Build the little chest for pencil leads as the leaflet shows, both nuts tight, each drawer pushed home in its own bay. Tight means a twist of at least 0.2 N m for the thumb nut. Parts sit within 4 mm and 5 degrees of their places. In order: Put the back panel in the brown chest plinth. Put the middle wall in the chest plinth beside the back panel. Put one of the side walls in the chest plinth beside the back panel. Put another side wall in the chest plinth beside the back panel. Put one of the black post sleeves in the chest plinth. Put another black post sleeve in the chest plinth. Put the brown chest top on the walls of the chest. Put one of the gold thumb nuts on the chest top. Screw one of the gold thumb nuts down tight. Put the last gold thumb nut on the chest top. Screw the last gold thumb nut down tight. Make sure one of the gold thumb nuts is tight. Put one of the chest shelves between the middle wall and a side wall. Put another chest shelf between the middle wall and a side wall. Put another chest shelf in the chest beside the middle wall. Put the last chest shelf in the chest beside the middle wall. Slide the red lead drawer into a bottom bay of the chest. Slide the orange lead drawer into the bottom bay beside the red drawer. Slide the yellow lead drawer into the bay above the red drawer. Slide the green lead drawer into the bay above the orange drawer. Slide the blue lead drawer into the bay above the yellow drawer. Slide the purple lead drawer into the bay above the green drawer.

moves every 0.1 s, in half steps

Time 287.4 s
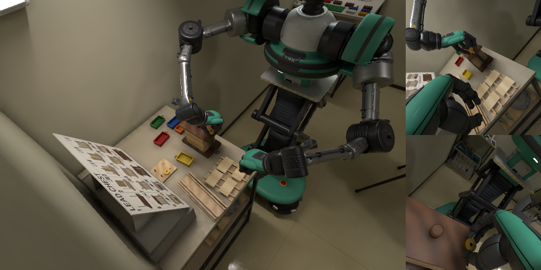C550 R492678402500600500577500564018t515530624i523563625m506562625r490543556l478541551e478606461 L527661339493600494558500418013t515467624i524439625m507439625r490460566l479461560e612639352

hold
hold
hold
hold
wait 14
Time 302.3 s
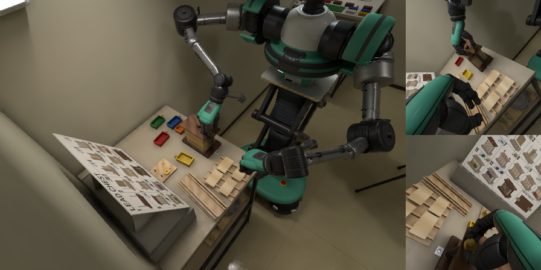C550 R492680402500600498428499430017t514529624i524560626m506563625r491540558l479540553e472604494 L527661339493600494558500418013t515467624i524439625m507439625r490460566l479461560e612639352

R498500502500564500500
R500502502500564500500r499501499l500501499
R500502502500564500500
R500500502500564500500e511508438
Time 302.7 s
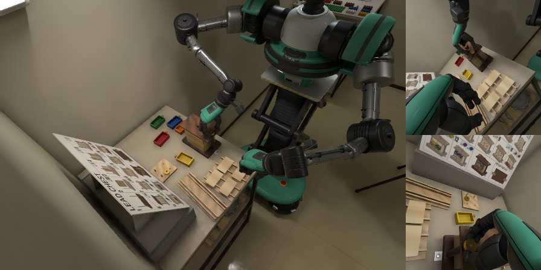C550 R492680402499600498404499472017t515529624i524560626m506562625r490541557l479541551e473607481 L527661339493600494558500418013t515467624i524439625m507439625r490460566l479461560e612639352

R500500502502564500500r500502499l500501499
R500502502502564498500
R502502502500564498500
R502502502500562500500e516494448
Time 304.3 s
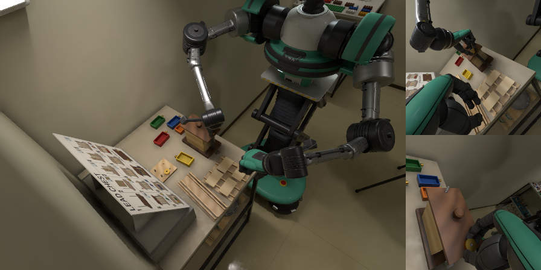C550 R492680402499600500508500600017t516529625i524561626m506562625r490543556l478542551e483604453 L527661339493600494558500418013t515467624i524439625m507439625r490460566l479461560e612639353

R502502502498564498500
R502502500498564500500
R502502500498564498500e488504520
R502502500498560498500
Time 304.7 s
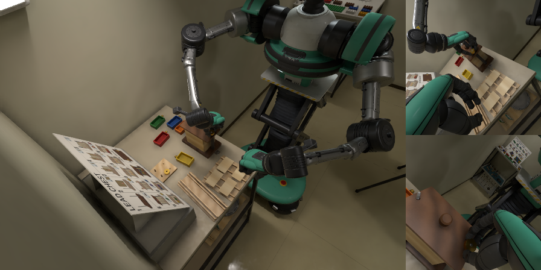C550 R492680402499600500554500584017t516529625i524560626m506562625r490543556l478542551e481607456 L527661339493600494558500418013t515467624i524439625m507439625r490460566l479461560e612639353

R502502500498556500500
R502502500498546500500
R500502498498532498500
R500500498498518498500
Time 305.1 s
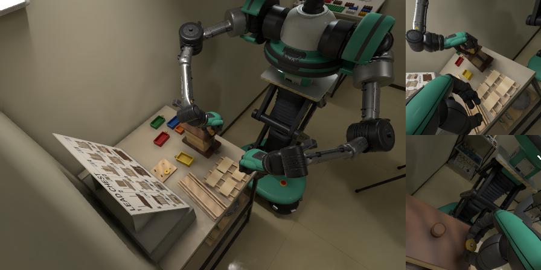C550 R492680402499600500576500564017t515529625i524560626m506562625r490543556l478542551e479608461 L527661339493600494558500418013t515467624i524439625m507439625r490460566l479461560e612639353

hold
R502502498
hold
hold
hold
hold
hold
hold
Rt500516495m500495498
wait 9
R502502498498512500500
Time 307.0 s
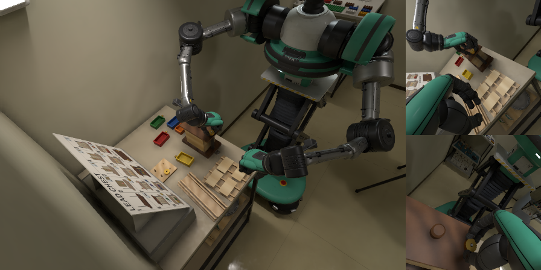C550 R492680402500600500577500563017t515529624i524560626m506562625r490543556l478542551e478608462 L527661339493600494558500418013t515467624i524439625m507439625r490460566l479461560e612639353

R502502498498528500500
R502502498498544500500
R502502498498554500500
R502502498498560500500
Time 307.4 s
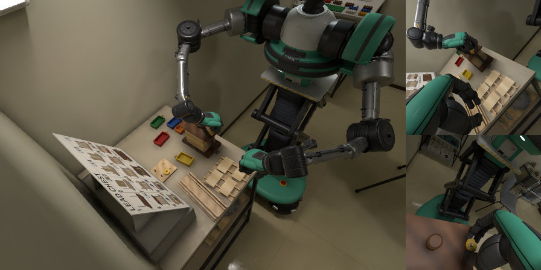C550 R492680402499600500593501537017t515529624i524560626m506562625r490543556l478542551e476608468 L527661339493600494558500418013t515467624i524439625m507439625r490460566l479461560e612639353

R502500498498564500500
R500500498498564498500
R500502498498562498500
R500502498498562500500
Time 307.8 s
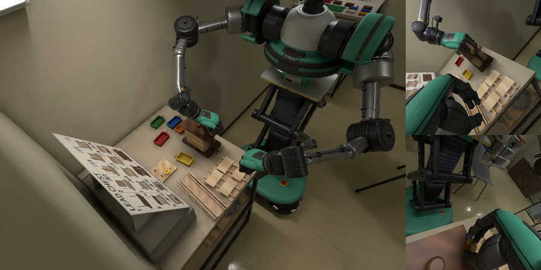C550 R492680402500600500600500490017t514529624i524560626m506562625r490543556l478542551e473608480 L527661339493600494558500418013t515467624i524439625m507439625r490460566l479461560e612639353

R500500496498562500500e494488555
R500500496498562500500
R500502498498558500500t503516495
R500502498498546500500
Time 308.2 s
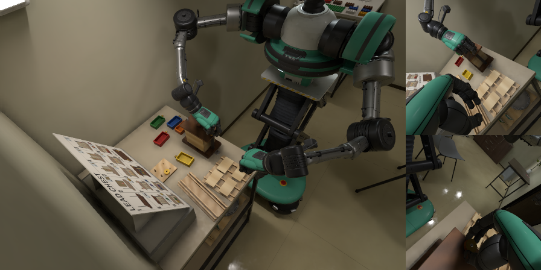C550 R493680402500600500585500447017t514529624i524559626m506562625r490543556l478542551e472606491 L527661339493600494558500418013t515467624i524439625m507439625r490460566l479461560e612638353

R500500498498532500500
R498500498498516500500
hold
hold
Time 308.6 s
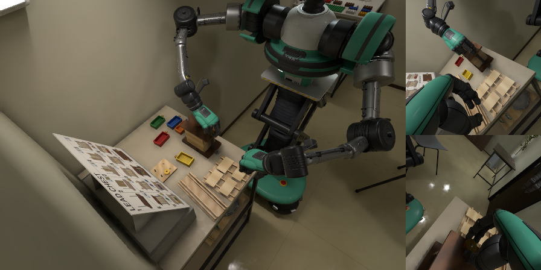C550 R493680402500600499576499435017t515529624i524559626m506562625r490543556l478542551e472605495 L527661339493600494558500418013t515467624i524439625m507439625r490460566l479461560e612638353

Rt502512497i499494498m500496499
Rt501504499i500498499m500499499
Rt500499500i500501500m500501500
Rt500499500i500501500m500501500
Rt500498500i499502500m500502500
Rt500498500i499502500m500503500
Rt500495500i500507500m500506500r500499501l500499501
Rt500493500i500513499m500507500r500499502
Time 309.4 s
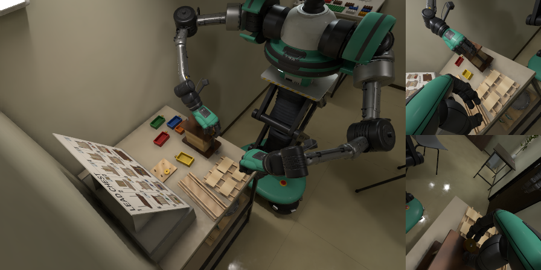C550 R492680402500600499576499435025t515525624i524564626m506567625r490543556l478541551e472605495 L527661339493600494558500418013t515467624i524439625m507439625r490460566l479461560e612638353

Rt500496500i500510499r500498506l500499504
Ri500504500r500499504l500499504
Rl501499506
Ri500499500m500501501r500498503
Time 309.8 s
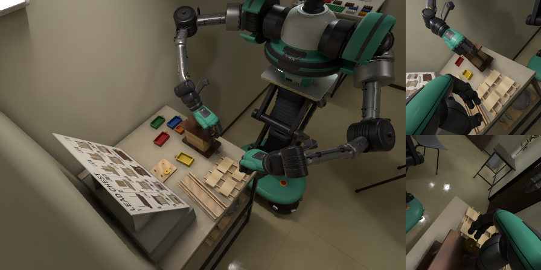C550 R492680402500600499576499435036t515521624i524573626m506572625r490541561l478540556e472605495 L527661339493600494558500418013t515467624i524439625m507439625r490460566l479461560e612638353

R502500500500498500500r500498504l500500503
R502500500500484500500l500500502
R500500500502464502500r500500502
R500498500502442502500r500501501
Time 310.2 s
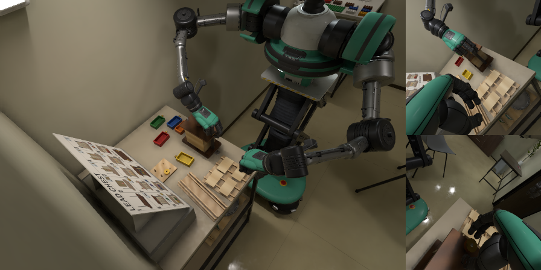C550 R492680402499600499584500446037t515521624i524573625m506573626r490539565l478539559e472606492 L527661339493600494558500418013t515467624i524439625m507439625r490460566l479461560e612638353

R500500500500426500500r500501501
R500500500500420500500r500501501
R500500500502418502500
R500498498502418502500e515498422
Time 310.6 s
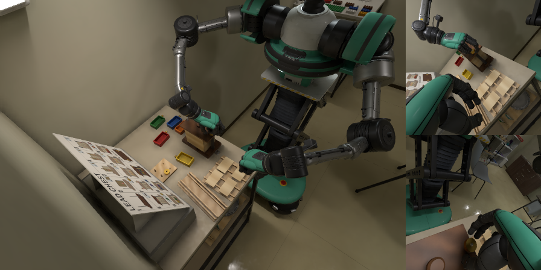C550 R492681402499600499600501501037t515521624i524573625m506573626r490540566l478539559e474609477 L527661339493600494558499418013t515467624i524439625m507439625r490460566l479461560e612638353

R502498498502418502500
R500498498502418502500
R500496498500418502500
R500498502500418502500
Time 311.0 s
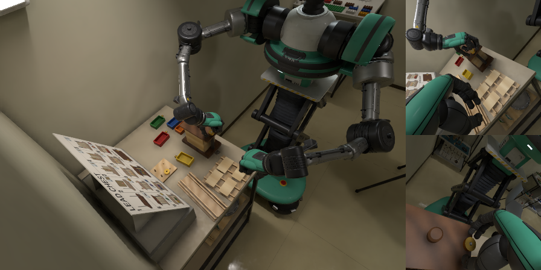C550 R492680402500600499581501559037t515521624i524573625m506573626r490540566l478539559e478608463 L527661339493600494558500418013t515467624i524439625m507439625r490460566l479461560e612639352

R500500502502418502500
R500500502502418504500
R500500500500418504500e518480468
R500498500500418502500
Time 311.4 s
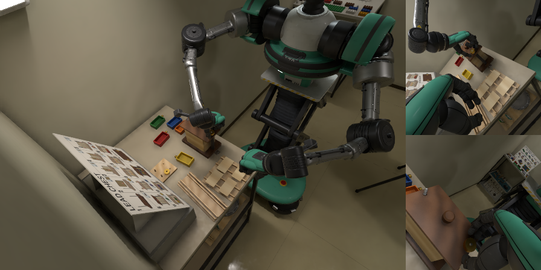C550 R492680402499600499531501595037t515521624i524573625m506573626r490540566l478539559e482606455 L527661339493600494558500418013t515467624i524439625m507439625r490460566l479461560e612639352

R500500500502418502500
R500500502502418502500
R500498500500418502500
R500498500500418502500
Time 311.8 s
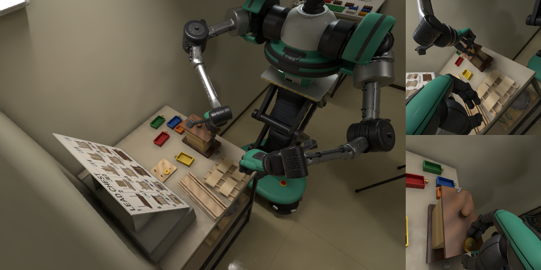C550 R492680402499600499470501595037t515521624i524573625m506573626r490540566l478539559e483602453 L527661339493600494558500418013t515467624i524439625m507439625r490460566l479461560e612639353

R500500500500418502500
R500500502500420502500
R502498502500420502500
R502498502500418500500e491464527
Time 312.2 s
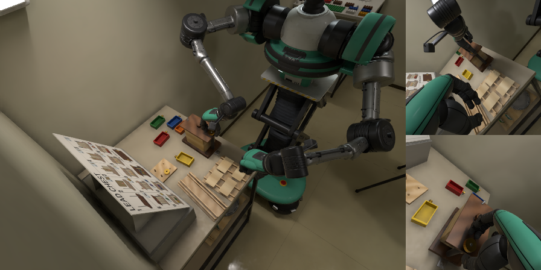C550 R492680402499600499420500560037t515521624i524573625m506573626r490540566l478539559e482597456 L527661339493600494558500418013t515467624i524439625m507439625r490460566l479461560e612639353

R502500502500418500500
R500498500500420502500
R500500502500420502500
R500498500500420500500
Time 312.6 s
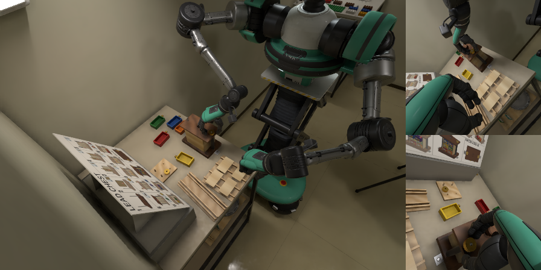C550 R492680402499600499400499502037t515521624i524573625m506573626r490540566l478539559e479590465 L527661339493600494558500418013t515467624i524439625m507439625r490460566l479461560e612638353

R500500500500418500500e476502573
R500500500500418500500e474518586
R500500502500420500500e475534594
R498494500500420500500e482534599
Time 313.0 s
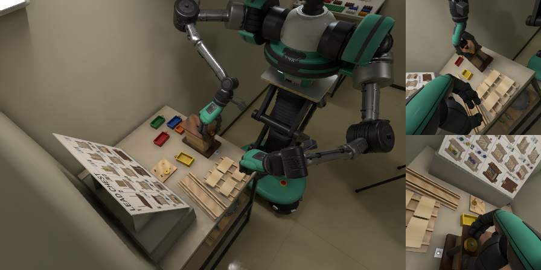C550 R493680402500600499418499443037t515521624i524573625m506573626r490540566l478539559e474593482 L527661339493600494558500418013t515467624i524439625m507439625r490460566l479461560e612639352

R498500502500420500500e489536596
R500502502500422500500e496542585
R498496500498428500500
R496498500498442500500e504516548
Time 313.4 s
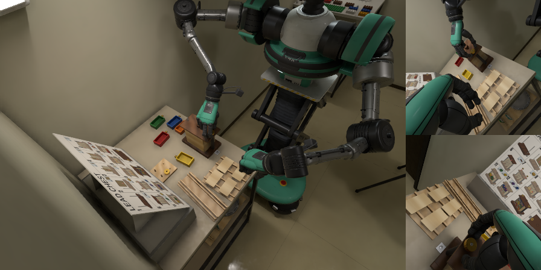C550 R493680402499600499463499407037t515521624i524573625m506573626r490540566l478539559e473599499 L527661339493600494558500418013t515467624i524439625m507439625r490460566l479461560e612639352

R498500500498458498500
R498500500500478498500
hold
hold
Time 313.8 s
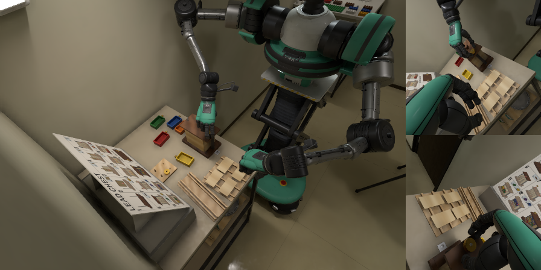C550 R492680402499600499482499402037t515521624i524573625m506573626r490540566l478539559e473600502 L527661339493600494558500418013t515467624i524439625m507439625r490460566l479461560e612639352

hold
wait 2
R500502502
hold
hold
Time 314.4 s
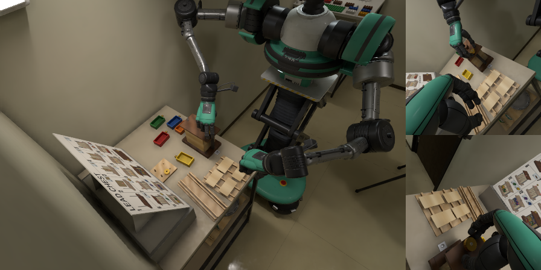C550 R492680403500600499482499402037t515521624i524573625m506573626r490540566l478539559e473601503 L527661339493600494558500418013t515467624i524439625m507439625r490460566l479461560e612639352

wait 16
Rt500504500i500496500m500495500
Rt500505500i500495500m500494500
Rt500505500i500495500m500494500
Rt500504500i500495500m500494500
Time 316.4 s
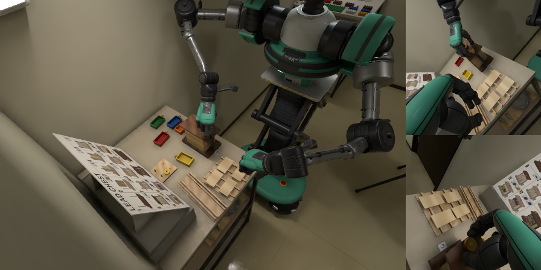C550 R492680403500600499482499402026t515526624i524567625m506566626r490540566l478539559e473601503 L527661339493600494558500418013t515467624i524439625m507439625r490460566l479461560e612639352

Rt500504500i500495500m500494500
Rt500504500i500495500m500494499
Rt500504500i500497500m500500499
Rt500505500i499500500
R500500502t500504499i499497499m500496499
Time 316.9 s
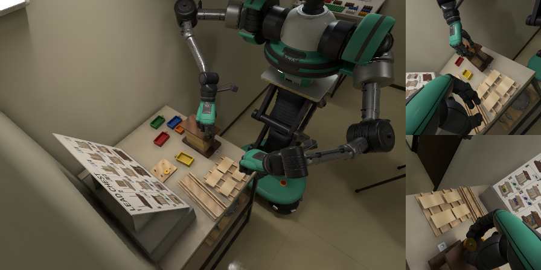C550 R492680402500600499482499402020t515529625i524564626m506565626r490540566l478539559e473601502 L527661339493600494558500418013t515467624i524439625m507439625r490460566l479461560e612639352

Rt501508498i499494499m500492498r500500497l501500498
Rt501508497i499493498m500491497
Rt501509497r500500497l501500497
R500500502500504500500r500500497
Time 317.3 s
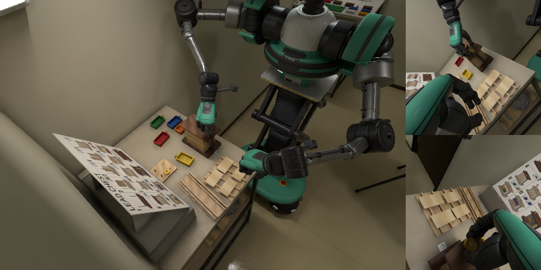C550 R492680402500600499482499402018t515530624i524563625m506563625r490540563l479539557e473601502 L527661339493600494558500418013t515467624i524439625m507439625r490460566l479461560e612639352

R500500502500518500500t501510497r500500497l500500498
R500500502500536500500t501509498m500494498r500500497l500500498
R500500502500554500500t501510497i499494498m500493498r500500497l500500498
R500500500500568500500t501512497i499493498l500501498
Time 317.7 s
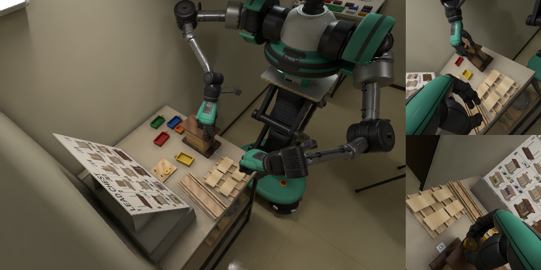C550 R492680402500600499458499409018t515530624i524564625m506563626r490540560l479540554e473603500 L527661339493600494558500418013t515467624i524439625m507439625r490460566l479461560e612639352

R500500500500574500500i499492498m500492497r500501497l500501498
R500500500498574500500l500501498
R500500500500574500500t501513496l500501498
R500500500500574500500r499501499
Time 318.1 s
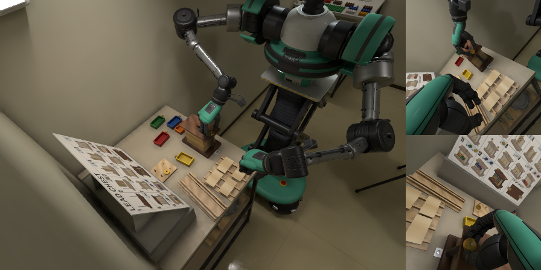C550 R492680402500600498416499445017t515530624i524563625m506562626r491541557l478541552e472605487 L527661339493600494558500418013t515467624i524439625m507439625r490460566l479461560e612639352

R500500500500572500500
R498500500500572500500
R500500500500574500500r500502499e515512436
R500500500500574500500
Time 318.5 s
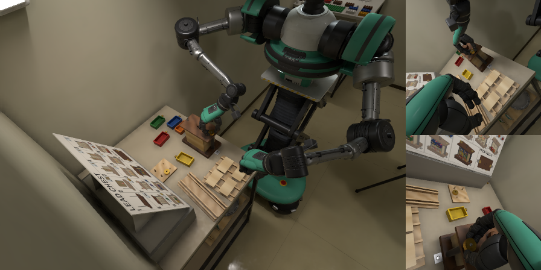C550 R492680402499600498400499498017t515530624i524562625m506562625r490542556l478541551e475609473 L527661339493600494558500418013t515467624i524439625m507439625r490460566l479461560e612639353

R500500500500572498500e517502444
R500500500500572498500e519482443
R500500500502572500500e522470445
R500500500502574500500e522466451
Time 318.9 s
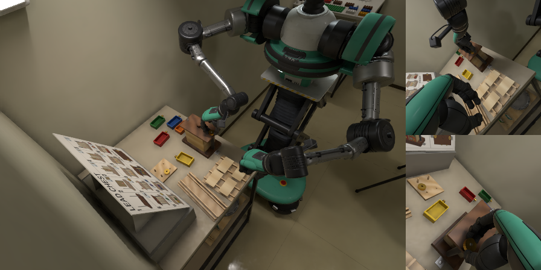C550 R492680402499600499414500550017t514530624i524562625m506562625r490543556l478541551e479606461 L527661339493600494558500418013t515467624i524439625m507439625r490460566l479461560e612639353

R500500502500574498500e521466459
R498500502500572498500e520468467
R498500500500572498500e517484474
R500500500500574500500
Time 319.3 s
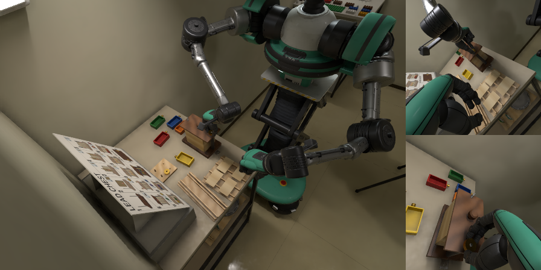C550 R492680402499600499453500588017t514529624i524562625m506562625r490543556l478541551e483600453 L527661339493600494558500418013t515467624i524439625m507439625r490460566l479461560e612638353

R500500500498574500500t504514496m499494498
R500500500498572498500
R500500500500572498500
R500500500500572498500
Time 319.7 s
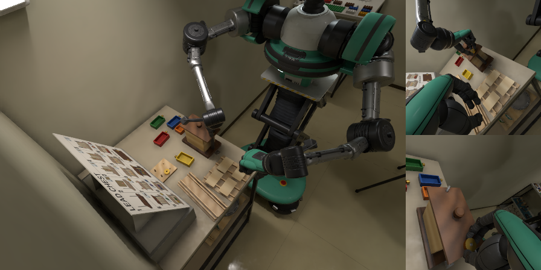C550 R492680402499600500507500600017t515530624i524562625m505561625r490543556l478541551e483605453 L527661339493600494558500418013t515467624i524439625m507439625r490460566l479461560e612639353

R500500500498572498500
R500500500498572500500t502512497i499495498m501495498
R500500500500574500500t501509498m501497499
R500500500498574498500t501511497e482504534
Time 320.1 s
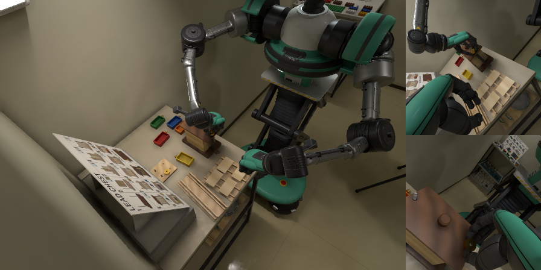C550 R492680402499600500559501581017t516530624i524563625m506562625r490543556l478541551e480608458 L527661339493600494558500418013t515467624i524439625m507439625r490460566l479461560e612639353

R498500500498572498500t501512496i498494498m500495498
R500500502498572500500t501511497m500496498
R500500502500572500500t502512497m500494498
R500500502498572498500t502513496i499493498
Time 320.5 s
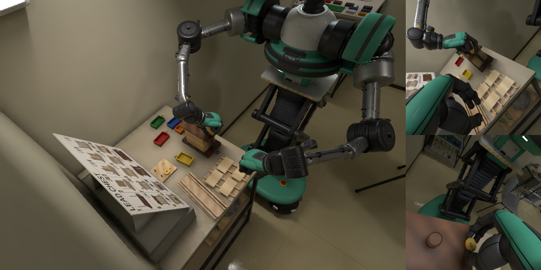C550 R492680402499600500592501538017t515530624i524563625m506562625r490543556l478541551e476608467 L527661339493600494558500418013t515467624i524439625m507439625r490460566l479461560e612639353

R498500500498572498500t502514496
R498500500498574498500
R500500502498574500500
R500500502498572500500
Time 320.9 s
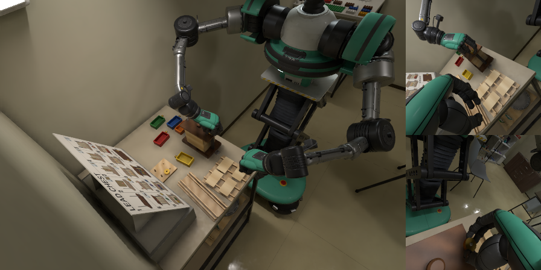C550 R492680402499600500599501483017t515530624i525563625m507562626r490543556l478541551e473608482 L527661339493600494558500418013t515467624i524439625m507439625r490460566l479461560e612639353

R500500502500568500500
R502500502500562500500
R502500502498550500500
R502500502498534500500
